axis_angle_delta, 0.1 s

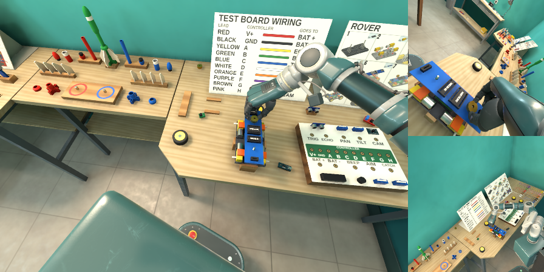R 512 57 878, 0 -1 -100, -48 88 -1, 9, tips 13 30 124, 15 64 125, 7 44 70, -10 40 62, -21 40 56. Base. Head 28 58. Camera 115 31 1347, 46 25 -85, 48 -88 0

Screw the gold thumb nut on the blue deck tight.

position: -0.2 -0.1 0.1; rotation: 0.01 -0.01 -1.00 24.5; gripper: 0.0; thumb: 0.3 2.0 -0.6; index: 0.3 -1.9 -0.6; middle: 0.0 0.0 -0.3; ring: 0.0 0.0 -0.3; little: 0.1 0.1 -0.1
base: 0.0 0.0 0.0
